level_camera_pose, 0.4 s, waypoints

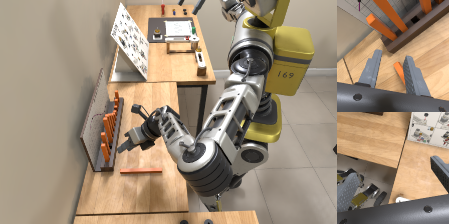R 85 392 1082, -51 82 -27, -47 -1 88, 110. L -147 661 512, -69 72 1, 57 53 63, 34. Base. Camera 769, 0 69 72, 100 0 0
R521598521449582473453499588110 L463665378431572501557553563034 B500500500

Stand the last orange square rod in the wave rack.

L466666377432573502572567518034
